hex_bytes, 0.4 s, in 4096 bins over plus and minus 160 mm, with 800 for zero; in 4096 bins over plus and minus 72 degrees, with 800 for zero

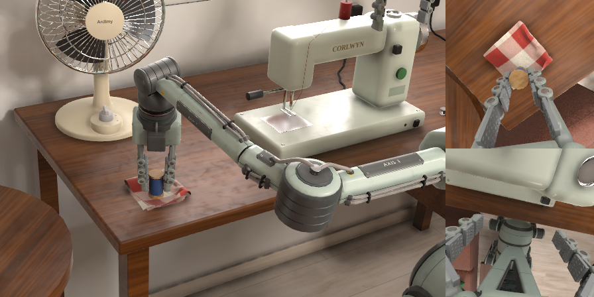R 401 502 1497, 0 100 0, 86 0 52, 116. L -86 725 1193, -2 97 24, 100 0 6, 28. Camera 1533, 3 48 88, 100 -5 0

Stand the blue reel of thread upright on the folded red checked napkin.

8007FF8008008008000007C67F685B800800800D4C
